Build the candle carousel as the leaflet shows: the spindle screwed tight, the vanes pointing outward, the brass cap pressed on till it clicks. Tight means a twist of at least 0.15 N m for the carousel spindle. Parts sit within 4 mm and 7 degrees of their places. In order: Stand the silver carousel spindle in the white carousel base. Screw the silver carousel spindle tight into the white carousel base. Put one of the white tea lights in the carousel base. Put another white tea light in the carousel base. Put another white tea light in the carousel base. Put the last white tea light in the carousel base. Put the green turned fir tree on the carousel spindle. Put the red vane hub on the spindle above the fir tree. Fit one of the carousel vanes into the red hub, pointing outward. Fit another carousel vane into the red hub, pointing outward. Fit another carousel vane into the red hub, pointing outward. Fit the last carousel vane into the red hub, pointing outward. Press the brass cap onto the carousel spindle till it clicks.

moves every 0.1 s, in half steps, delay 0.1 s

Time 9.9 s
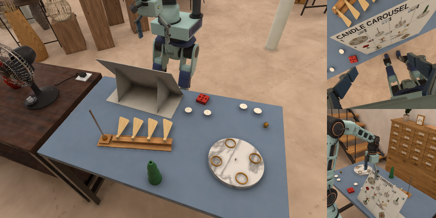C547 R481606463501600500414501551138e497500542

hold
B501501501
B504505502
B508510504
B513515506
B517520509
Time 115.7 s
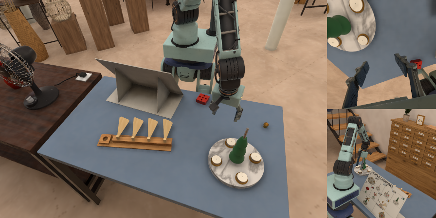C547 R552655389514597521414501551080e536522434

R469534602506502497500
R467534601506502497500e485486515
R467534599506502499500
R467534597506502499500
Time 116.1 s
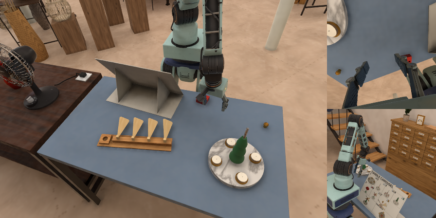C547 R545663414517595525415501553080e532519438

R467538597506502499500
R470536592504502498500
R476534584504502498500
R482526567504502498500
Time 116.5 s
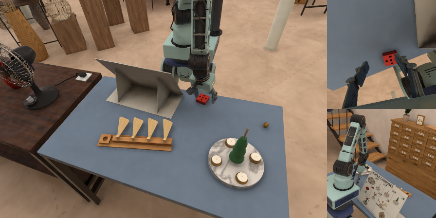C547 R538671433519594528416501554080e526519436

R488520541
R496512524
R499504508502500500500
R500500500
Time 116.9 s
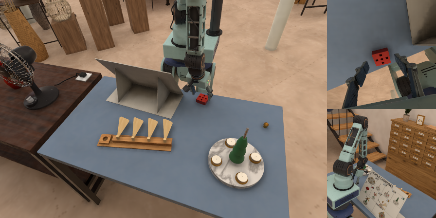C547 R537673437519594528416501554080e524520434

hold
R500500500
R502504502
R505514507
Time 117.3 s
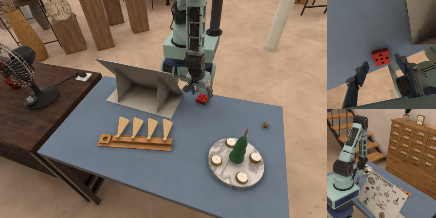C547 R538674438519594529416500554080e524521434

R507526511500502500500
R509538513
R509538513500502500488
R509530511
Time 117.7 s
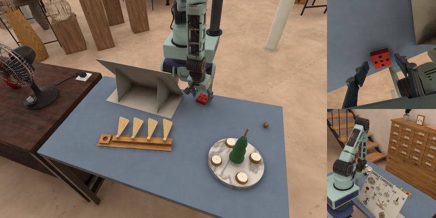C547 R539680440519594529417500555078e522527428

R505518507
R502508504
R500502500
hold
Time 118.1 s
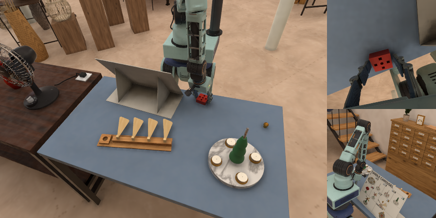C547 R540683441519594529417500555068e522529426

R500500500500500500476
hold
hold
hold
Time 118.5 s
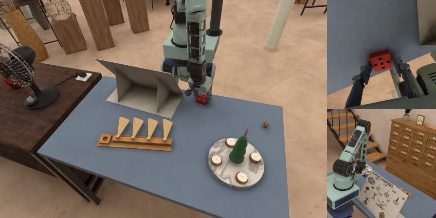C547 R540683441519594529417500555056e522529426

hold
hold
R498496498
R498486496
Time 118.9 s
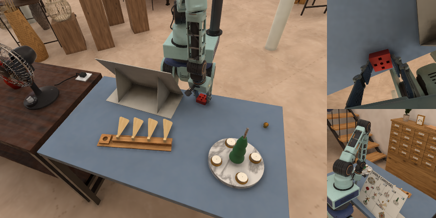C547 R540682441519594529417500556056e522529426

R497474494
R495462489
R493462489
R495470493
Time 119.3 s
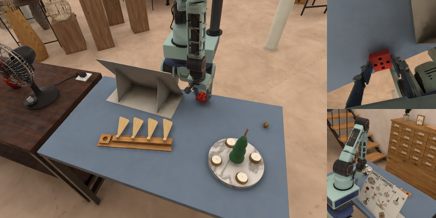C547 R539675439519594528417500556055e523522432

R496482496
hold
hold
hold
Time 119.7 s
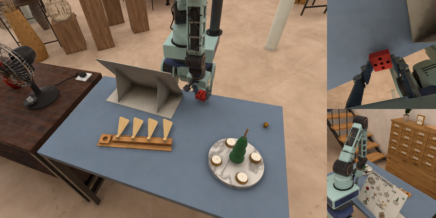C547 R538673438519594529417500555055e524520434

R503494490
R504486478
R510474461
R513462443500502500500
